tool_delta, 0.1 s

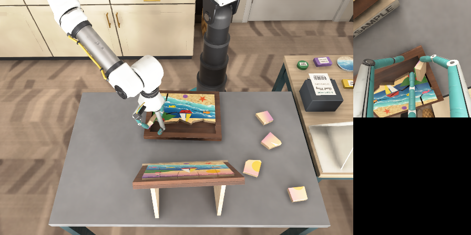R -96 865 548, 0 100 0, -54 0 84, 47, tips 0 -31 200, 25 15 199, -26 15 199. Base. Camera 1734, -1 83 56, 100 2 0

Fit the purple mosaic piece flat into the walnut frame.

R507502499499501519501t500499500i501500501m500500500 B500500500
